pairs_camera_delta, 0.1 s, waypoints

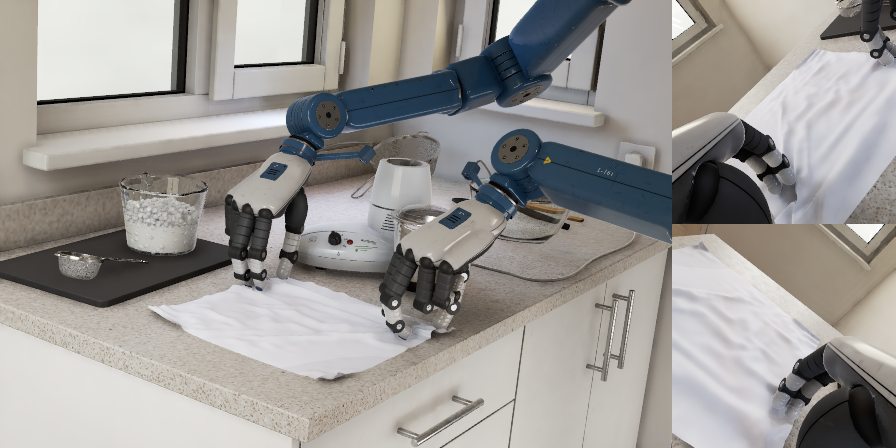R -109 80 1748, -9 97 23, -57 14 -81, 51, tips 21 30 176, 34 103 178, 9 103 178, -14 58 93, -31 56 85. L 126 143 1575, -14 95 29, 85 -4 52, 51, tips 21 -31 176, 33 -103 178, 9 -103 178, -14 -57 94, -31 -56 85. Camera 532, 8 -97 -24

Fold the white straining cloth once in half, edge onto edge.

R: position x=-2 y=+1 z=-1 rotation rx=+0.4 ry=+0.0 rz=-0.5 grip=+1 thumb thumb_x=+0 thumb_y=+0 thumb_z=+0 index index_x=+0 index_y=+0 index_z=+0 ring ring_x=+0 ring_y=+0 ring_z=+0 little little_x=+0 little_y=+0 little_z=+0 | L: position x=+0 y=+3 z=+2 rotation rx=-0.1 ry=+0.0 rz=+0.1 grip=+1 thumb thumb_x=+0 thumb_y=+2 thumb_z=+1 index index_x=+0 index_y=+0 index_z=+1 middle middle_x=+0 middle_y=+0 middle_z=+0 ring ring_x=+0 ring_y=+0 ring_z=+0 little little_x=+0 little_y=+0 little_z=+0
